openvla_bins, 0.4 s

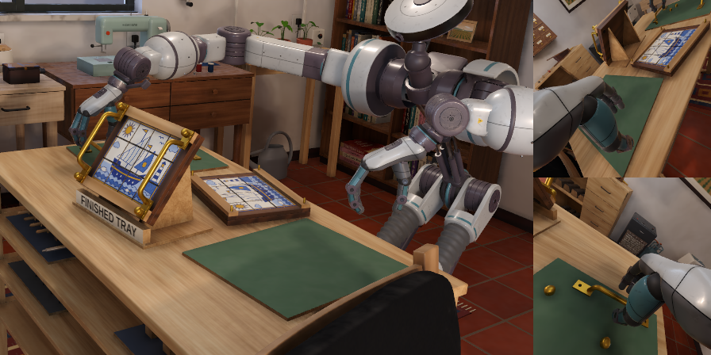R -494 -102 2133, -8 94 33, -83 12 -54, 48, tips 22 24 153, 29 91 155, 6 93 155. L 250 60 1648, -8 94 32, 100 6 6, 66, tips 21 -15 153, 30 -101 155, 5 -101 154. Base. Camera 693, 8 -94 -32

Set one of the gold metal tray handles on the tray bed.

127 133 129 128 128 128 62 128 133 128 128 123 128 128 122 128 128 128 128 128 128 128 141 128 128 128 128 128 128 128 128 128 128 128 128
